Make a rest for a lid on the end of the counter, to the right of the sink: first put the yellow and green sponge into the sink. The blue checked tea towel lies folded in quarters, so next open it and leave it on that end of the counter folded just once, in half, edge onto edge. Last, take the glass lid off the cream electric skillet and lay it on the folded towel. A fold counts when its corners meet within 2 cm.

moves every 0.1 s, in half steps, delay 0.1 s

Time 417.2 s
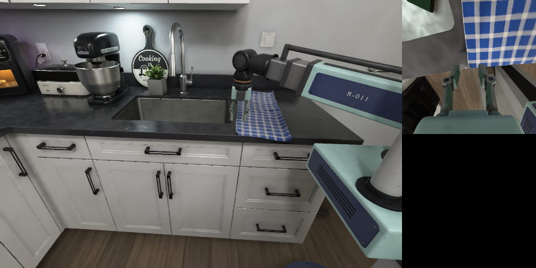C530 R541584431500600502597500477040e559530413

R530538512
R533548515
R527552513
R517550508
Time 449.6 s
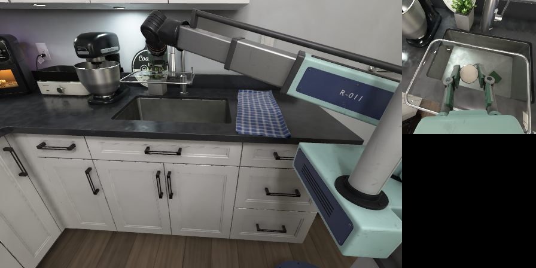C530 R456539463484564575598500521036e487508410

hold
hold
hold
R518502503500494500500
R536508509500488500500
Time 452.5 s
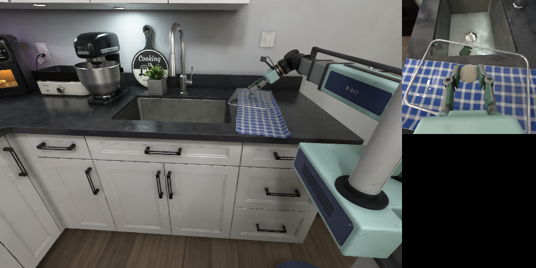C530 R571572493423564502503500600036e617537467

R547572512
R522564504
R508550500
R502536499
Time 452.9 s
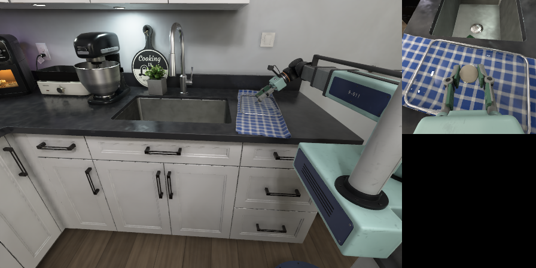C530 R581583496424564493492500600036e625546475

R500522500
R500512500500498500539
hold
hold
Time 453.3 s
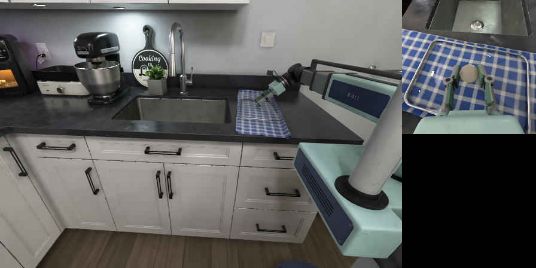C530 R581588496424564493492500600036e625550475

hold
hold
hold
hold
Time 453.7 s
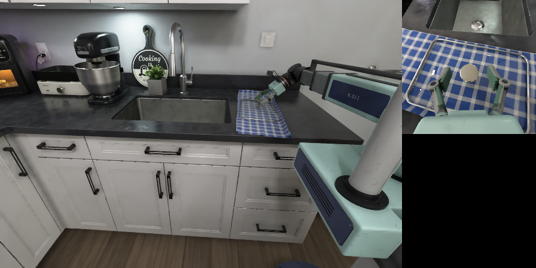C530 R581588496424564493491500600075e625550475

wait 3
R498500501
hold
hold
R511488501
R523472502
R543448505
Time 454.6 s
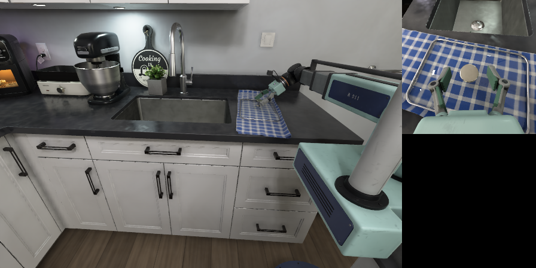C530 R582588496424564493491500600075e625550475

R555426505
R564404507
R562390507
R558386507
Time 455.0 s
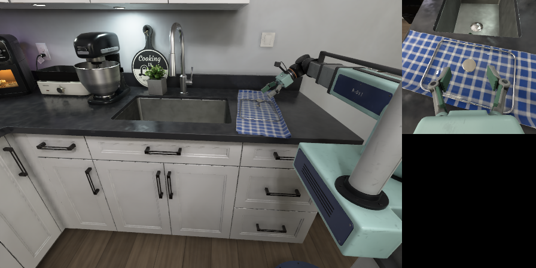C530 R591575497424565493491500600075e632542476

R551390504
R540408503
R530430502
R517460501
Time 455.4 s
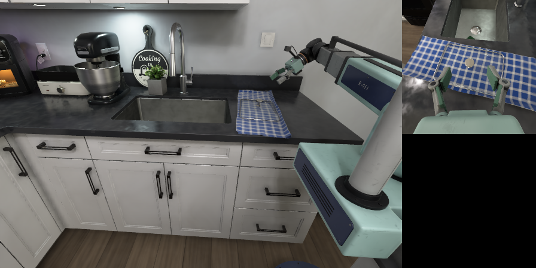C530 R599558498424565493491500600075e639526477

hold
R502494499
hold
hold
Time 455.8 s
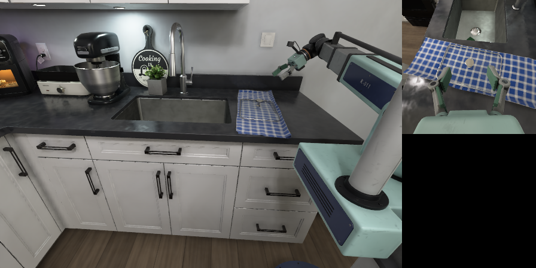C530 R600555498424564493491500600075e641522477

hold
hold
hold
hold
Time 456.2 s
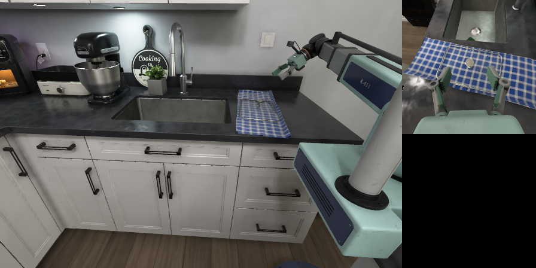C530 R600555498424564493491500600075e641522477

hold
hold
hold
hold
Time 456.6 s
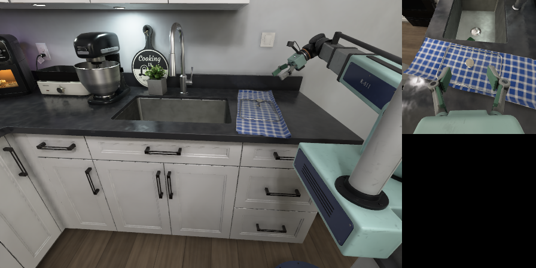C530 R600555498424564493491500600075e641522477

done
